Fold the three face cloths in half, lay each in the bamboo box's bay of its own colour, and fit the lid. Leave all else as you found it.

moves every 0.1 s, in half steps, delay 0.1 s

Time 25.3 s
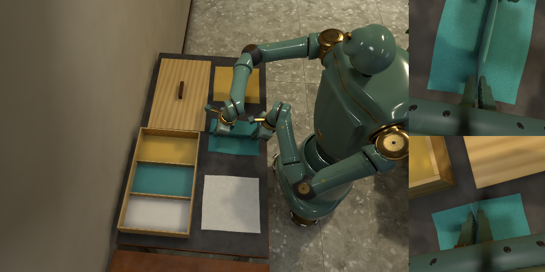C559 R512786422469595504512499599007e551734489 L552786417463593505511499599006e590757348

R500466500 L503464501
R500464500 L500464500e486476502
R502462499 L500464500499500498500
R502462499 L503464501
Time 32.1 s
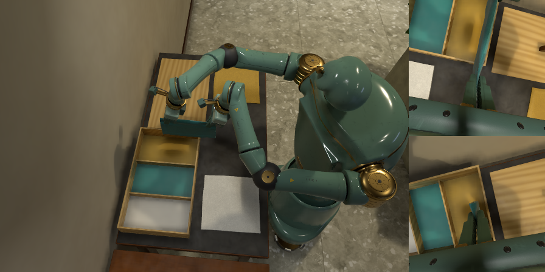C559 R462749411469595503509499600004e520715464 L502749407463593504509499600004e547724341

B521516500
B520516501
B519515501
B518514500
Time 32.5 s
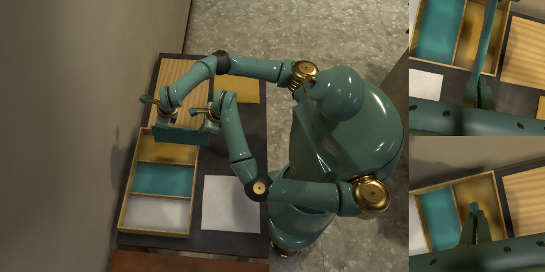C559 R454749401469595504509499600004e513715455 L494749397463593504509499600004e541724332

B517513500
B516513500
B515512500
B514511500
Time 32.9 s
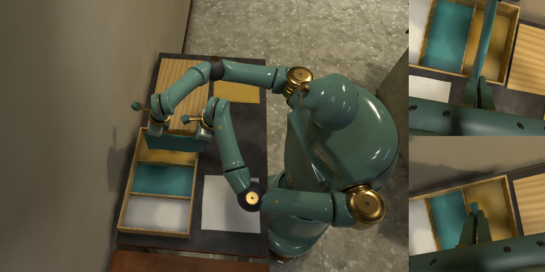C559 R449749395469595503509499600004e508715448 L490750391463593504509499600004e535724325

B513509500
B511508500
B510508500
B508507500
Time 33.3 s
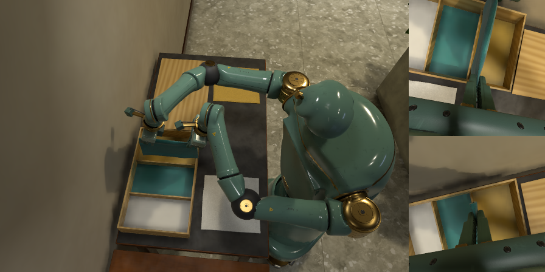C559 R445750390469595503509499600004e504715443 L485750386463593504509499600004e531724320

B506505500
B505503500
B503502500
hold
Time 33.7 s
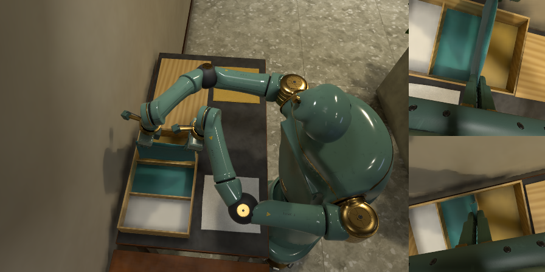C559 R443749387469595503509499600004e502715441 L483749383463593504509499600004e529724318

hold
hold
hold
hold
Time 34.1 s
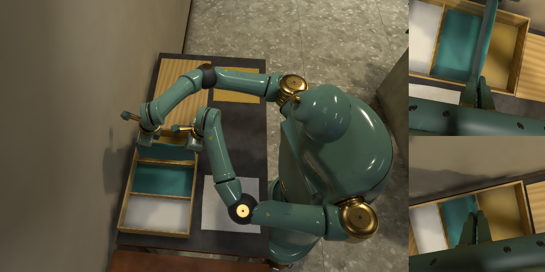C559 R443749387469595503509499600004e502715441 L483749383463593504509499600004e529724318

hold
hold
hold
hold
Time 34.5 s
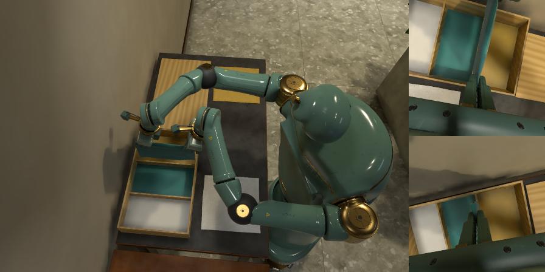C559 R443749387469595503509499600004e502715441 L483749383463593504509499600004e529724318

hold
hold
hold
hold
